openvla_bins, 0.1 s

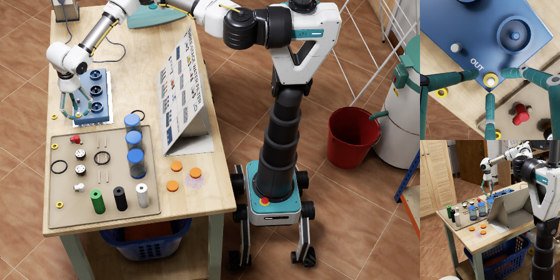R -505 -105 1992, -1 62 78, 43 71 -56, 39, tips 0 -26 200, 23 13 200, -22 13 199. Base. Camera 2414, 1 -62 -78

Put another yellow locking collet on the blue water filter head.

128 134 116 128 128 127 59 128 128 128 128 128 128 128 128 128 128 128 128
